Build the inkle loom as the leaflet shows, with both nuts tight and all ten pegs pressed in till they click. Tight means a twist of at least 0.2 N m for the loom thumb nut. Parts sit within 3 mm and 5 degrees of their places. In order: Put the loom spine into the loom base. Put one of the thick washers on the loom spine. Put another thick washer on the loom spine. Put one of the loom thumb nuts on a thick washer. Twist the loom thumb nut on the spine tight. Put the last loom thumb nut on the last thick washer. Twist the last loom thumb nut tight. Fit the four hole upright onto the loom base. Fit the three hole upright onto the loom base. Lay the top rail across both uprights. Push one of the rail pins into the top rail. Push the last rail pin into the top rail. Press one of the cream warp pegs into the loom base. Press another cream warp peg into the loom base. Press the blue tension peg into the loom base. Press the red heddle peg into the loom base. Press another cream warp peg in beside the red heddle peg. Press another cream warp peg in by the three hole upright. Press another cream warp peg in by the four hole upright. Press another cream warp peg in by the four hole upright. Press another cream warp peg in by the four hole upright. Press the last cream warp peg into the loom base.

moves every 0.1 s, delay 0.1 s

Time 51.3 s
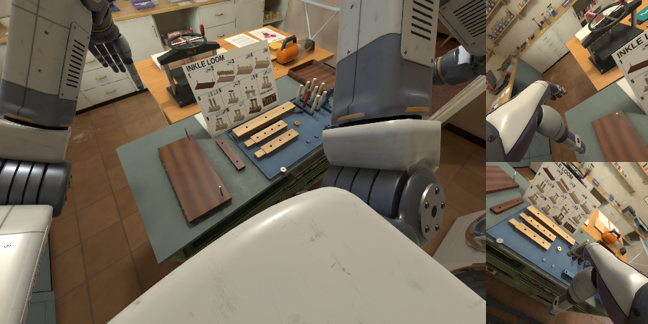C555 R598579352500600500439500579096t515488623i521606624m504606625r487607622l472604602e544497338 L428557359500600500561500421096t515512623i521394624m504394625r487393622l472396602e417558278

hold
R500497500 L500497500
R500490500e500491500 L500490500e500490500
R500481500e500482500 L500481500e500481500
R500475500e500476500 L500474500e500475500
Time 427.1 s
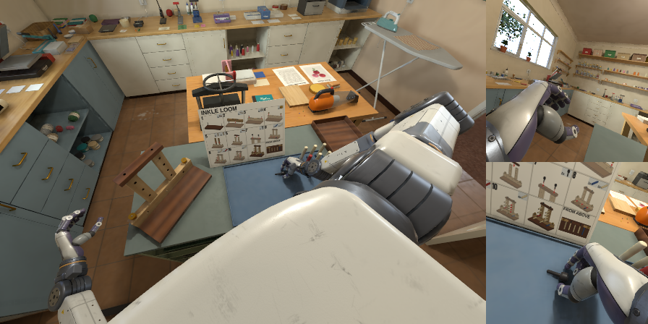C555 R553681359465594496491501600018t515524624i515571625m507544574r490541566l479539560e608564324 L364650293511531594579555473046t515484624i520423625m504423625r487422621l472420609e441633195

hold
hold
Rt500504500i500496500
R501501501
Rt500504500i500496500
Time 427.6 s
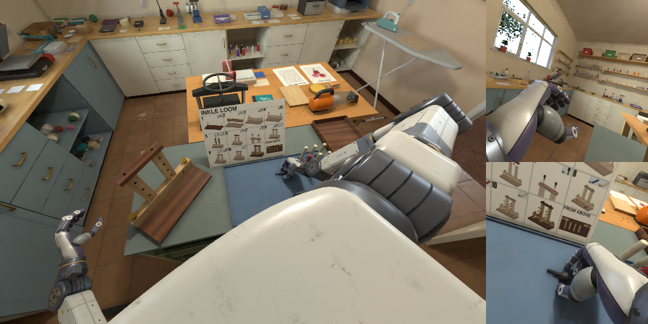C555 R553682359465594496492501600018t515524624i515571625m507544574r490541566l479539560e608565324 L364650293511531594579555473046t515484624i520423625m504423625r487422621l472420609e441633195

Rt500504500i500496500
Rt500504500i500496500
Rt500504500i500496500
Rt500504500i501495500
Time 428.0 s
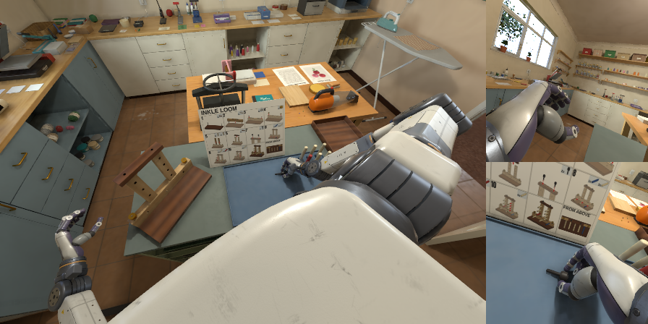C555 R553682359465594496492501600010t515529624i515566625m507544574r490541566l479539560e608565324 L364650293511531594579555473046t515484624i520423625m504423625r487422621l472420609e441633195

Rt500504500i501495500
Rt500501500i500499500
Rt500507498i500494498m500500499l500500499
Rt501513496i502488496m500500497r500500497l500500497
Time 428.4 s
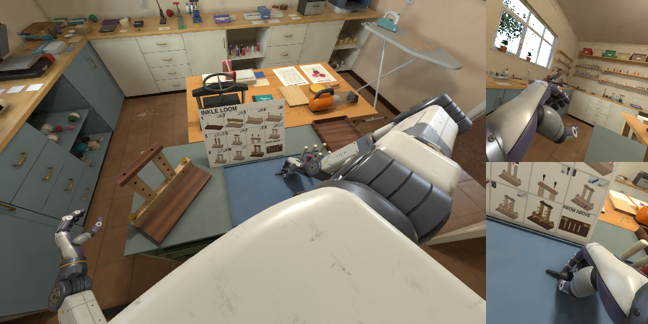C555 R553682359465594496492501600006t515531625i516562626m507544574r490541566l479539560e608565324 L364650293511531594579555473046t515484624i520423625m504423625r487422621l472420609e441633195

R500499500t502517494i503484494l501500497
R500496500t501513495i502487495m500500497
R500491500t501509497i501491497m500500497r500500497l501501497
R499485500t501507498i501493498m500500497
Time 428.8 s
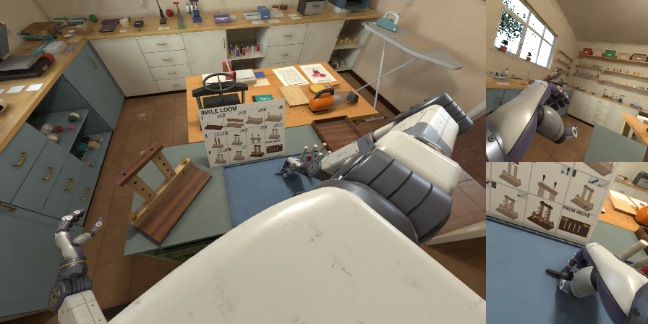C555 R553681359465594496492501600004t515533624i516561625m507544571r490540563l479539557e609564324 L364650293511531594579555473046t515484624i520423625m504423625r487422621l472420609e441633195

R494480501501499499500m500500497r500500497
R483477502503497497500t500508498m500500497r500500497l500500498
R465477504506494493500m500500497l500500498
R446480506508491490500
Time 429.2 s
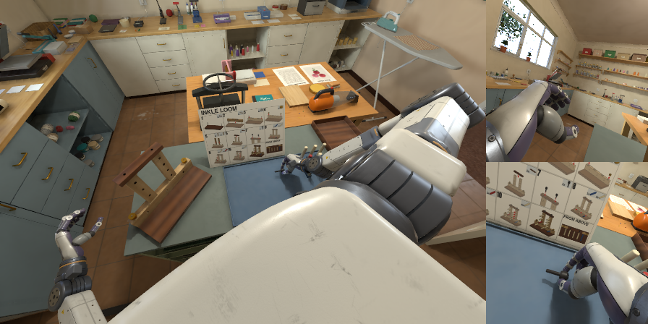C555 R550674360467594498490499599005t515532624i516561625m507544568r491540560l479540554e609559325 L364650293511531594579555473046t515484624i520423625m504423625r487422621l472420609e440633195

R435483508510489487500t501508498m500500497r499501498l500501499
R434485508511488486500e481536511
R434485507511488486500
R433483506511488486500
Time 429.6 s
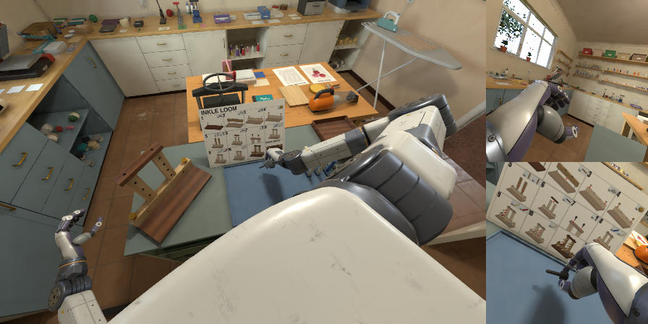C555 R528667363482598507476489596005t515533624i516561625m507544564r490541557l479541552e605568327 L364650293511531594579555473046t515484624i520423625m504423625r487422621l472420609e441633195

R434480504511488486500m500501500r500502499
R434476503512488485500
R435473500512488485500e451532518
R437471496512488486500e446527518
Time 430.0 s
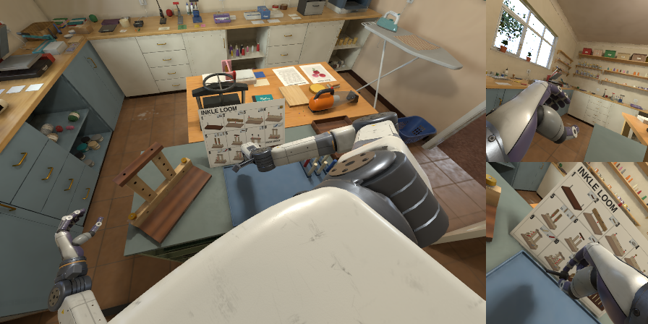C555 R502659365499598520457481589005t515533624i516561625m507545564r490543557l479541552e590584333 L364650293511531594579555473046t515484624i520423625m504423625r487422621l472420609e440633195

R441469492512488486500e445521517
R443465488512488486500e443516515
R445460485511488486500
R448458483511488486500
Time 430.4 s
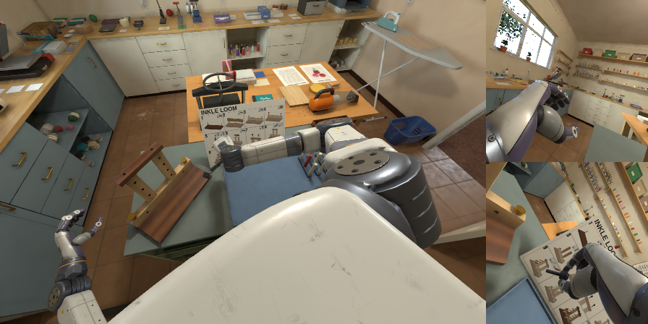C555 R478646363513592537439478576005t515533624i516561625m507545564r490543557l479541552e568593340 L364650293511531594579555473046t515484624i520423625m504423625r487422621l472420609e441633195

R450457481511488486500
R451456480511488486500e438493510
R453456479511489486500e437487508
R455455478511489486500e439483504
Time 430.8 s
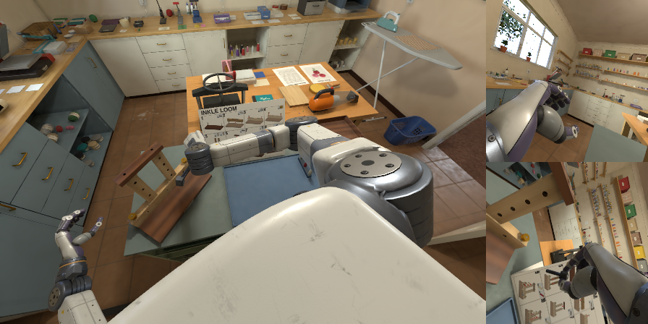C555 R458628356523581554424481561005t515533624i516561625m507545564r490543557l479541552e544594344 L364650293511531594579555473046t515484624i520423625m504423625r487422621l472420609e441633195

R454456478511489487500e440480500
R453458481511488487500e442475498
R451463484511488486500
R445467486511488485500
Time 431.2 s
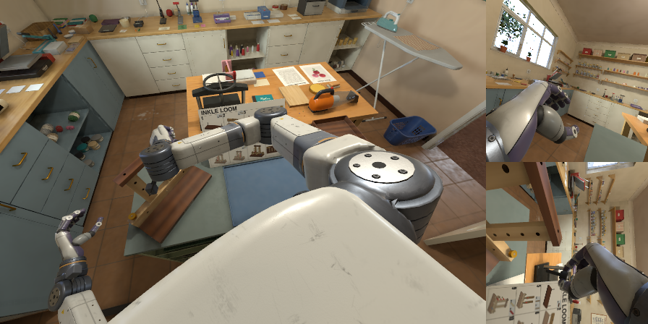C555 R440610348527567569412487546005t515533624i516561625m507545564r490543557l479541552e520586345 L364650293511531594579555473046t515484624i520423625m504423625r487422621l472420609e441633195

R448480488510490488500t502509498i501492498l500501499
R460497492507492491500t502510497i501490497m500500499
R476509496504495495500t502512497i501488497
R490513499t502513496i502486496
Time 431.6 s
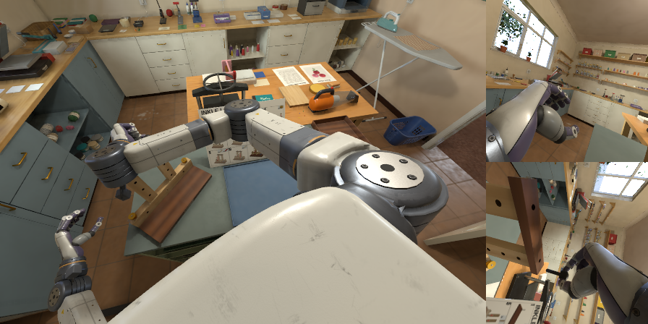C555 R422601344527553580406497534005t516533624i516562625m507545564r490543556l478542552e501578339 L364650293511531594579555473046t515484624i520423625m504423625r487422621l472420609e441633195

R499511501t502515495i503485495
R501506501t501510498i502490497r500500499
Rt501507498i501493497
R499500499500499500500t500507498i500493498
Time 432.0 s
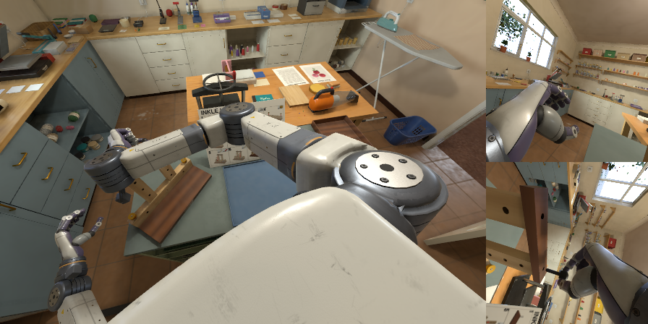C555 R417605343527550582405500531005t516533624i516561626m507545563r490543556l478542551e499579337 L364650293511531594579555473046t515484624i520423625m504423625r487422621l472420609e440633195

Rr500500501
R500501500
R501503501502500500500
R500505501504500500500
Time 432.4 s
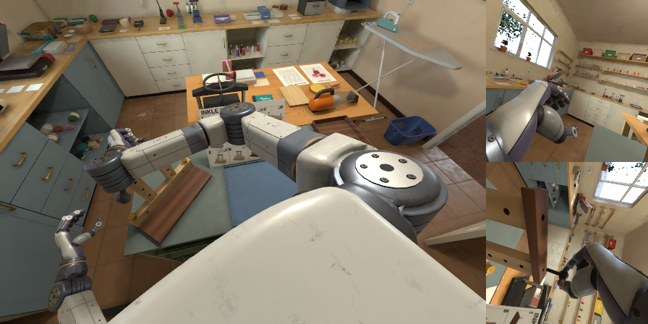C555 R417605343526550583405500530005t516533624i515562626m507545563r490543556l478542551e499579338 L364650293511531594579555473046t515484624i520423625m504423625r487422621l472420609e441633195

R499504500504500500500
R499503500
R500503500
R500504500
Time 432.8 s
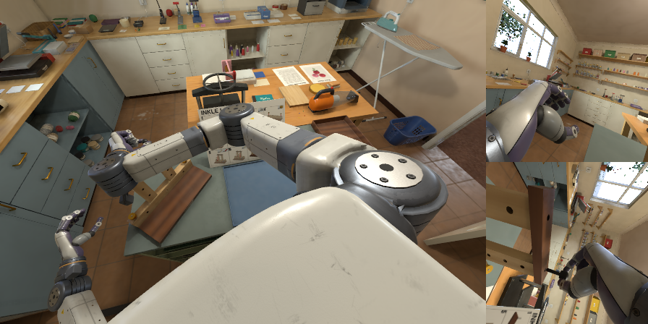C555 R417606343526547585405498530005t516533624i515562626m507545563r490543557l478542551e499580337 L364650293511531594579555473046t515484624i520423625m504423625r487422621l472420609e441633195

R500505500
R500506500e500499500
R500507501t502509498i502490497
R500506502t501507498i501491497
